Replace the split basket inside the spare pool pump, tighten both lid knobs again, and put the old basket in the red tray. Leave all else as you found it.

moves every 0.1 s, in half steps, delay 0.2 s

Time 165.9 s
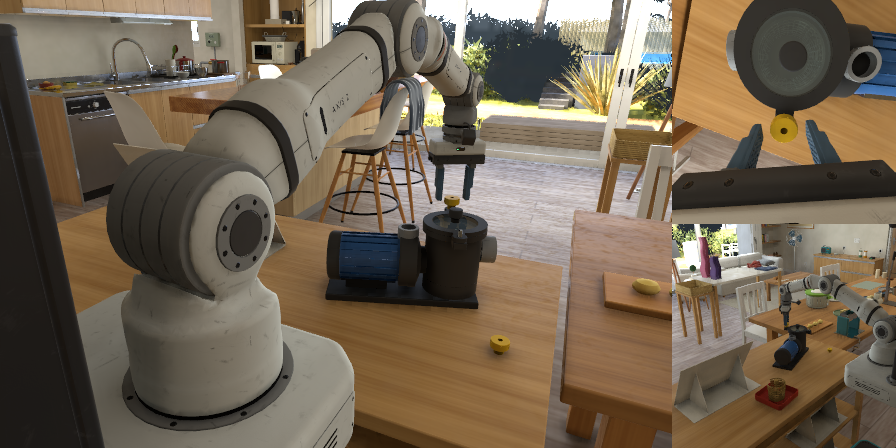C521 R564584507500600501400500491051e516502430

R513492386500428500500
R511510374500422500500
R514522372500420502500
R513532374498420502500
R510540378498420500500
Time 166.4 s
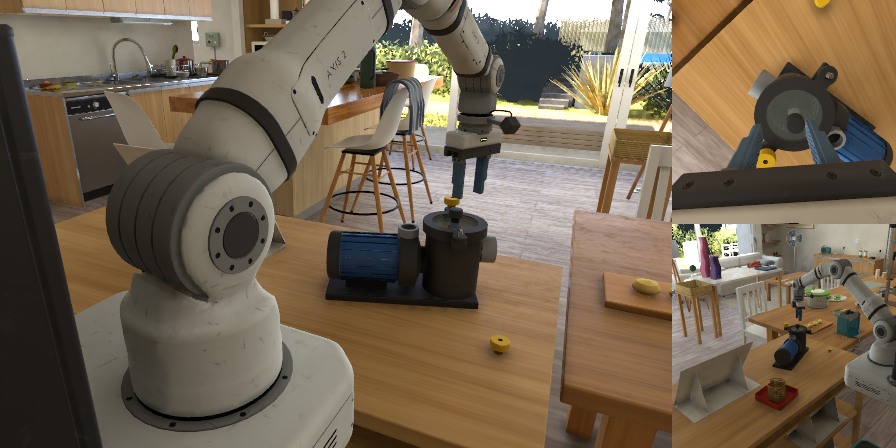C521 R567578483500600501421501439051e516480415

R507548383498420500500
R508558389498420500500
R510572398500420500500
R511586406500420500500
R509600424498420500500
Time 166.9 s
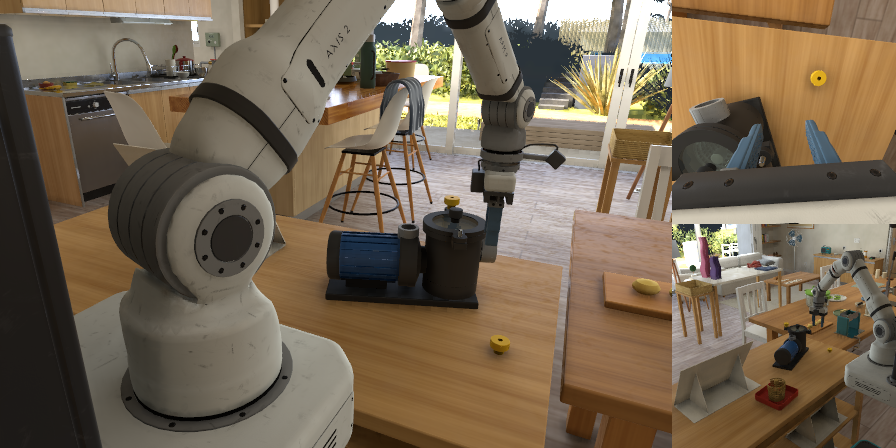C521 R570589451500600500482500402051e519471402

R507608444498422500500
R504602468500432500500
R502584482500444500500
R502548492500468498500
R500516498500488498500
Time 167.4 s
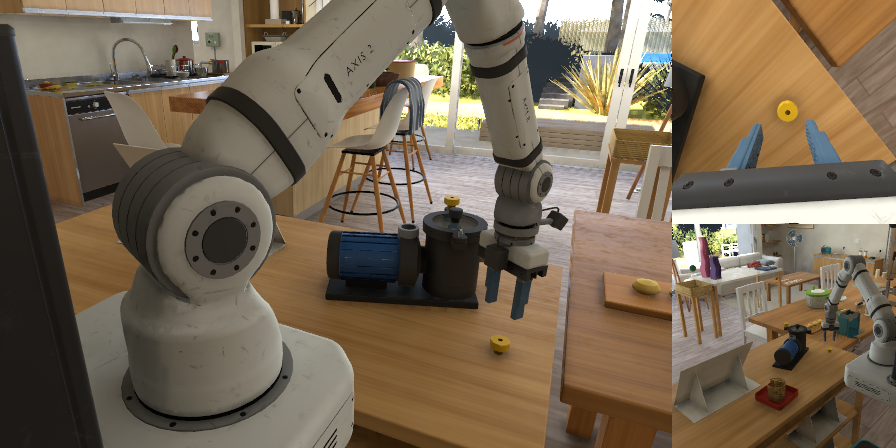C521 R572615434499600500549501413051e531480401

hold
hold
hold
hold
R498528500
R496554499
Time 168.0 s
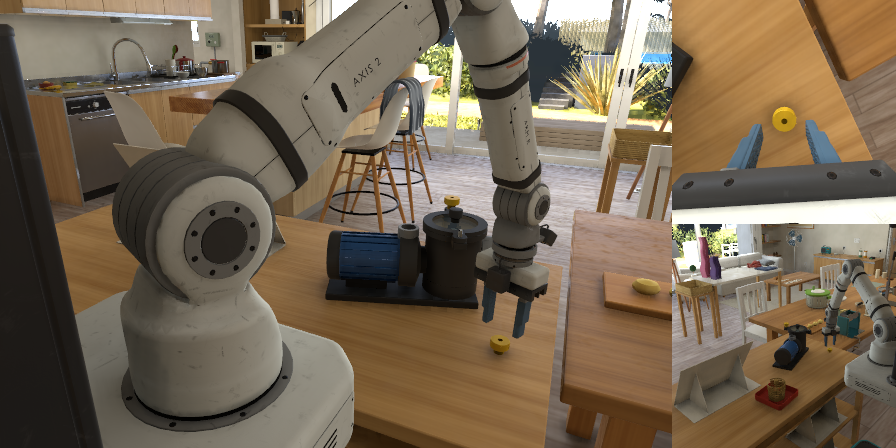C521 R572621433500600500561500421051e533484402

R498556500
R500538500
R500518498500500500500
hold
R500500500
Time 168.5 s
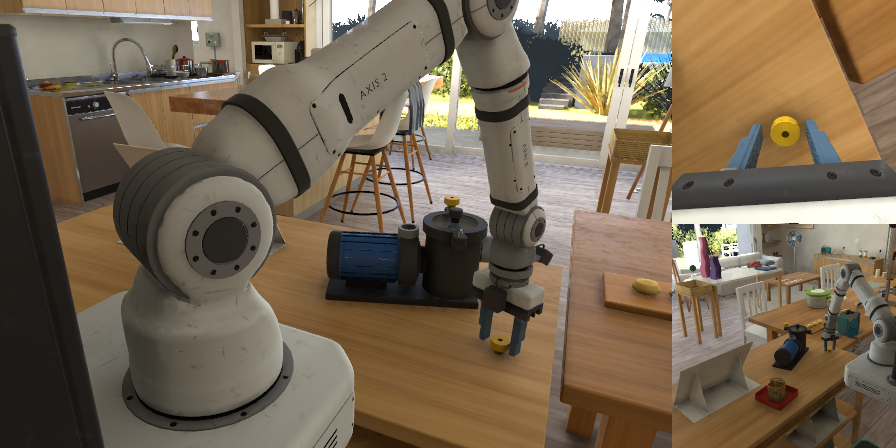C521 R572631433500600500561500421051e536491405

hold
R500500500500500500460
R500500500500500500460
R500498500500500500460
R500498500500500500460
hold
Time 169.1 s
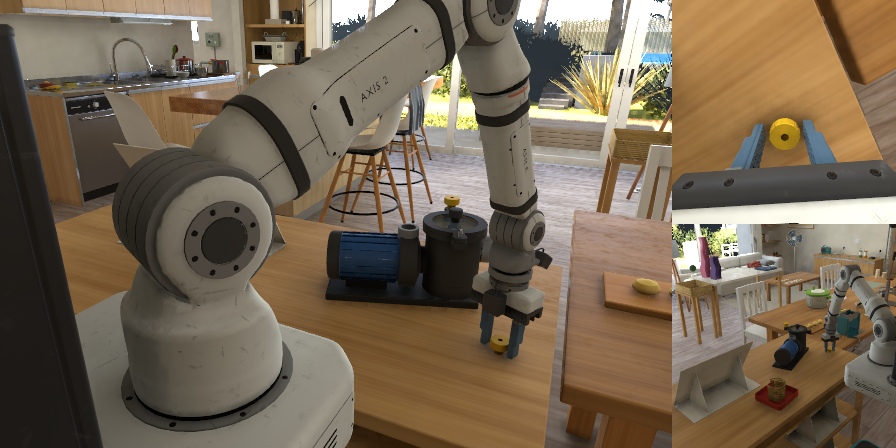C521 R572632433499600500561500421040e537492405

hold
R500496500
R500480498
R498462498
R500454500
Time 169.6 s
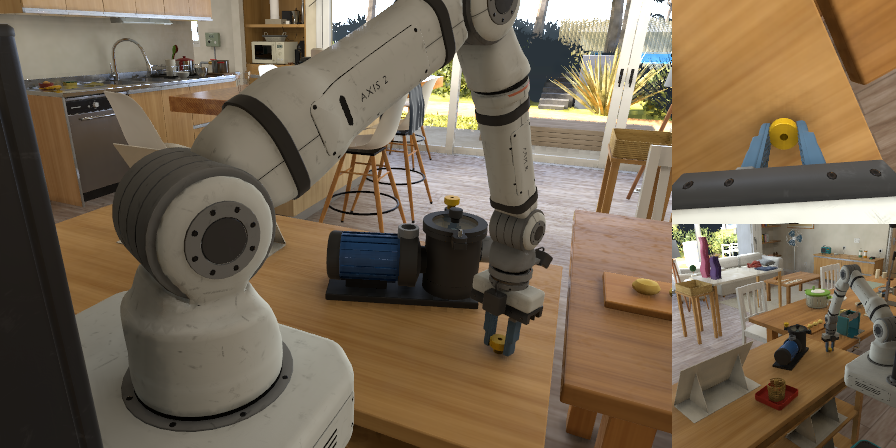C521 R572631433499600500561500421030e537492405

R500456502
R500474502
R500490500
hold
hold
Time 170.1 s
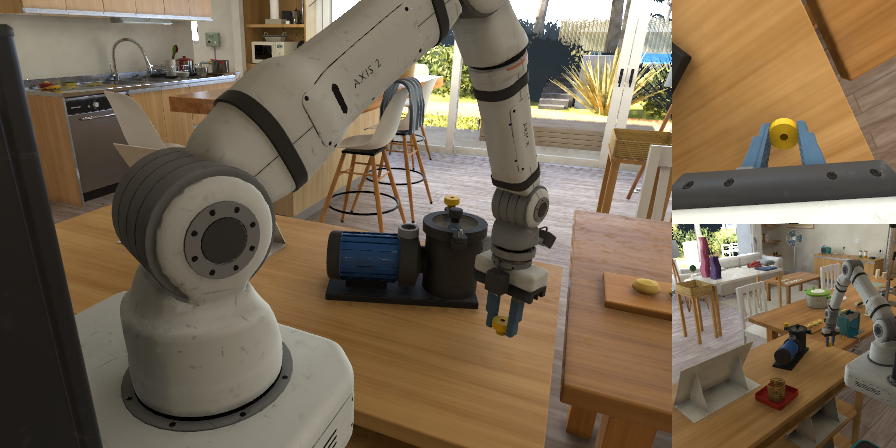C521 R572622433499600500561500421030e533485403

R498474500500468500500
R498448500500432500500
R499426504500406500500
R500418508500392500500
R499416516500384500500
R494418519500382500500
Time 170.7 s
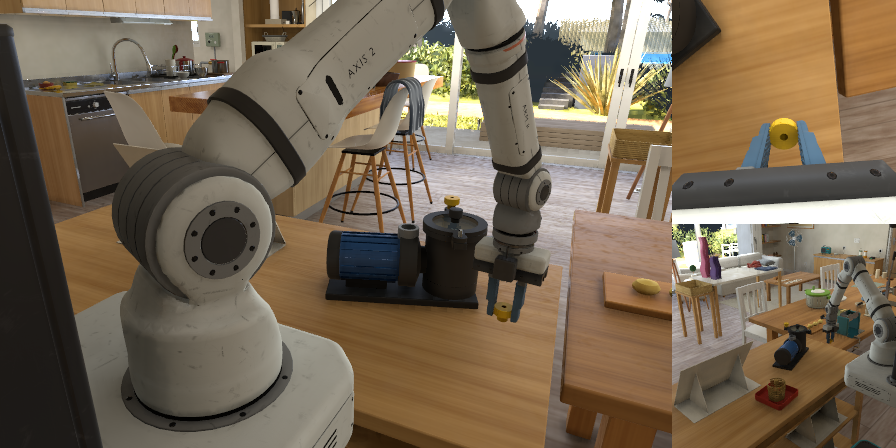C521 R572613433500600500588500453030e530478400

R491420527500382500500
R489424533500384500500
R487432542500384500500
R484440550500382500500
R478450561500382500500
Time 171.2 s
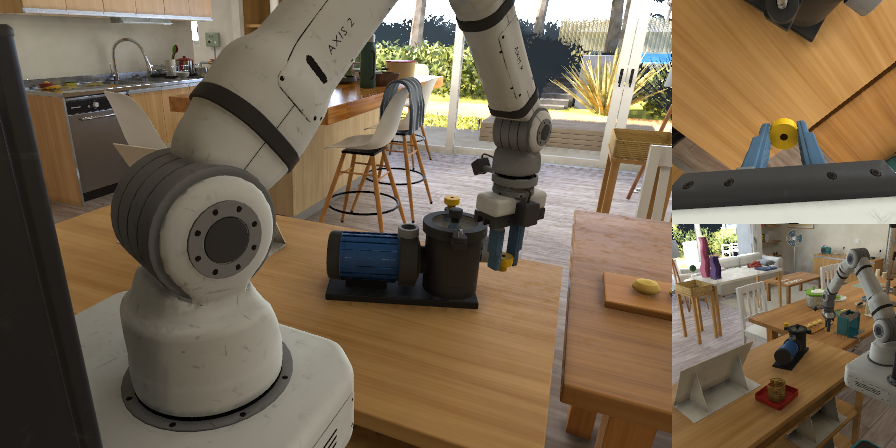C521 R570592439500600500584500554030e520467396

R474462568500382500500
R471472574500382500500
R471478574500386500500
R474482566500400500500
R479484553502418500500
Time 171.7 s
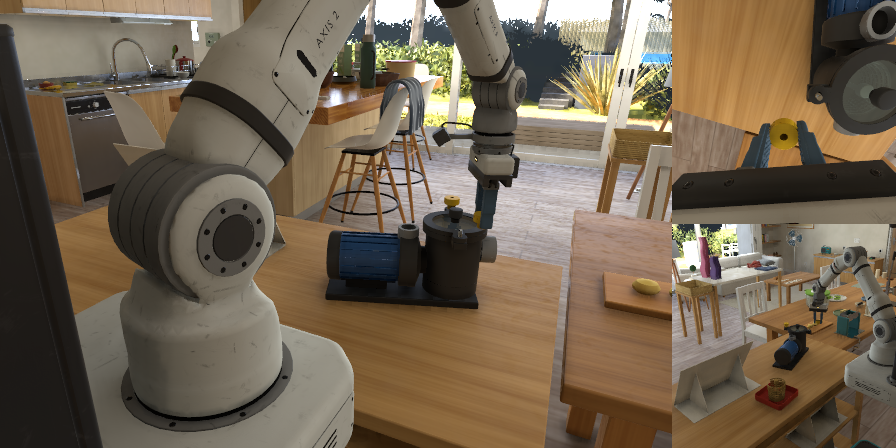C521 R564579455501600500493500600030e513466401

R488488530502452500500
R496494509500482500500
R500500500
hold
R500504500
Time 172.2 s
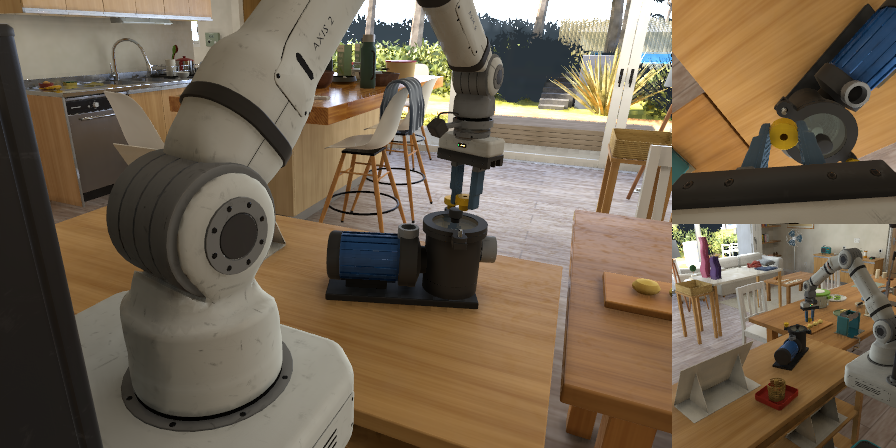C521 R559576467501600500438500578030e510467405

R500524498
R500546498
R500550500
R498540502
R498530500
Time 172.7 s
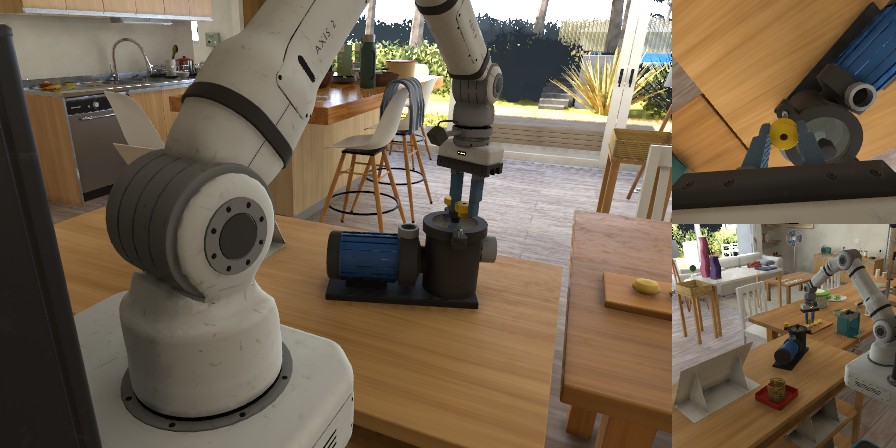C521 R560581466501600500438501578030e512469407

R500524500
R500514500
R500506500
hold
hold
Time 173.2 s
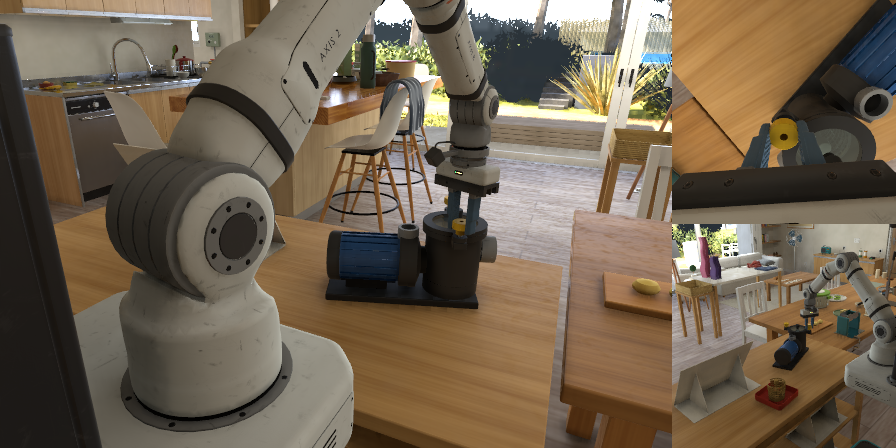C521 R559589467501600500438500578030e514473409

R502504500502546500500
R500504500502592500500
R500504500500614500500
R500502502500616500500
R500504502502616500500
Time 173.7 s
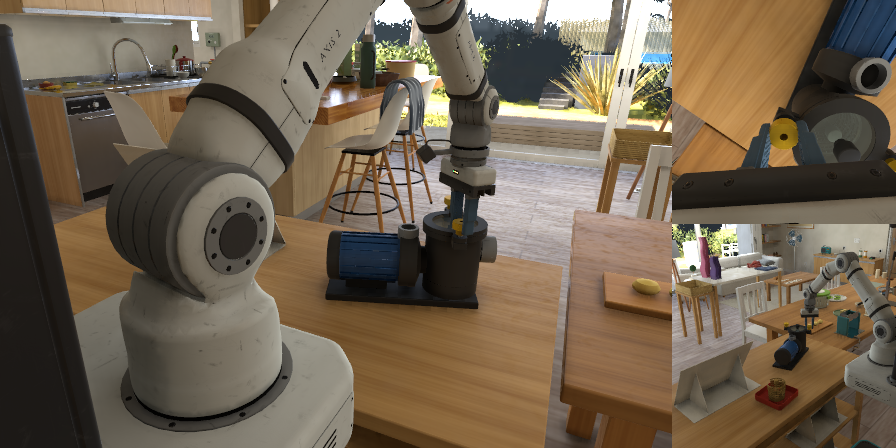C521 R559589466501600500475500597030e513473409

R500504502502616500500
R500504502500616500500
R500504502500616500500
R499504504500616500500
R499504504500616500500
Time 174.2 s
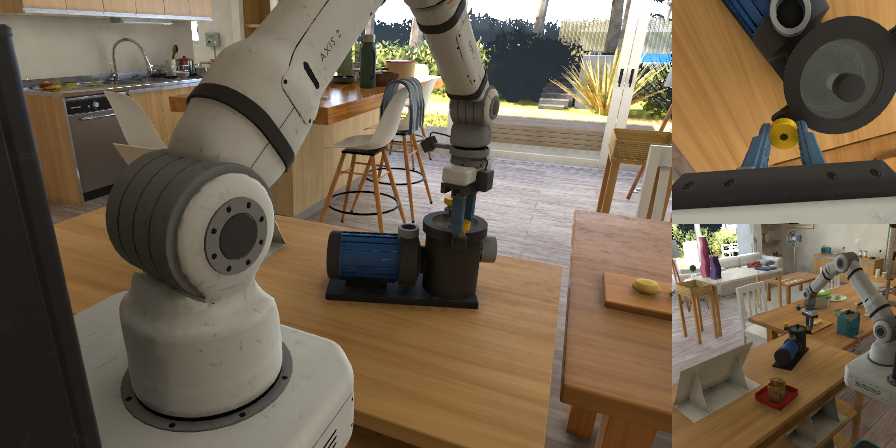C521 R559589466500600499571500570030e514473409

R499504504500616498500
R499504504500616500500
R499504504500616500500
R501504504500614498500
R502502502500614500500
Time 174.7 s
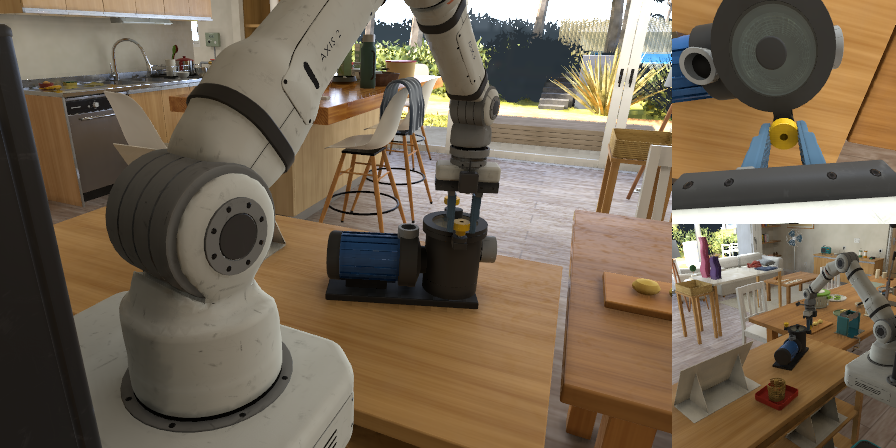C521 R559589466499600499597500474030e514473409

R502502502500616500500
R502502502500616500500
R502502502500616500500
R502502502500616500500
R502502502500616500500
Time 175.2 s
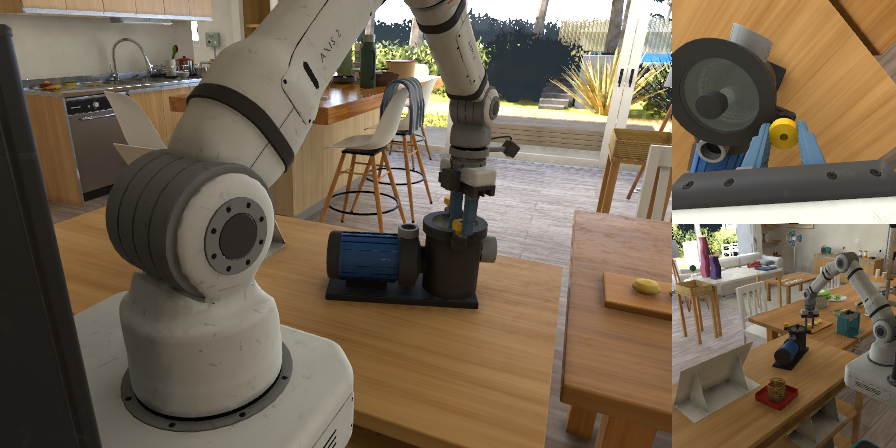C521 R559589466499600500527500404030e514473409

R502502502500616500500
R502502500500616500500
R502502500500616500500
R502502500500614500500
R500502502500614500500
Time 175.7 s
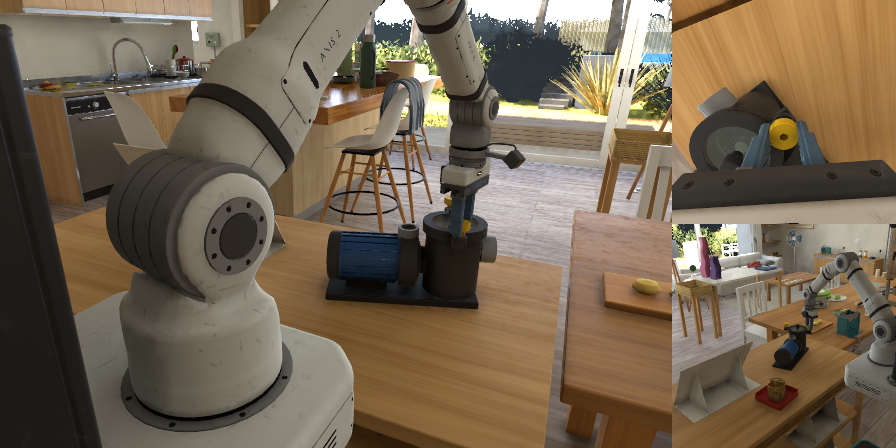C521 R559589466500600501430500429030e513473409

R500502502500614500500
R500502502500614500500
R500502502500608500500
R500500502500570500500
hold
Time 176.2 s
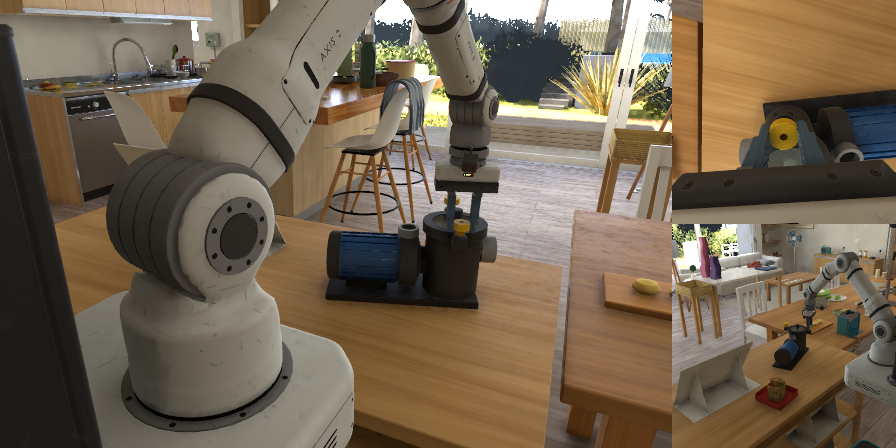C521 R559589467501600500403500524030e513473409

hold
hold
R498500502500500500515
R498500502500500500512
hold
R500500500
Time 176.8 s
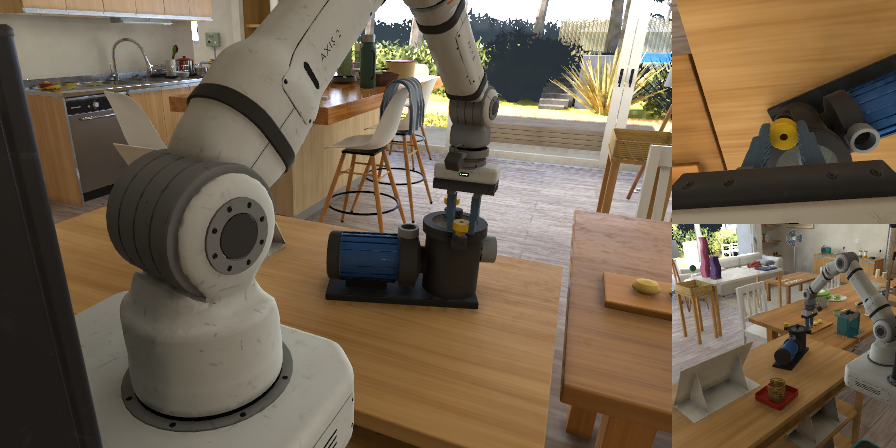C521 R559589467501600500410501544030e513473409

R500500498500474500500
R500500498500430500500
R500500500500398500500
R500500500500388502500
R500500500500386502500
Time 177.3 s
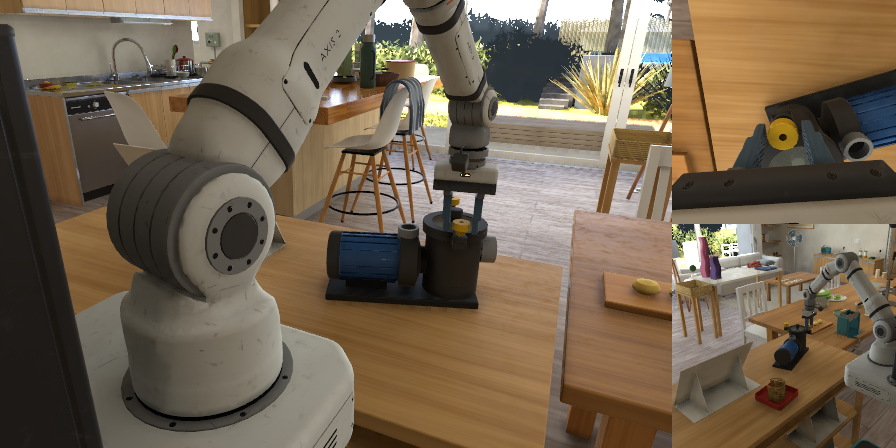C521 R559589467501600500403501522042e513473409

R500500498500386500500
R500500498500386500500
R500498498500386500500
R500500500500386500500
R500498500500386500500
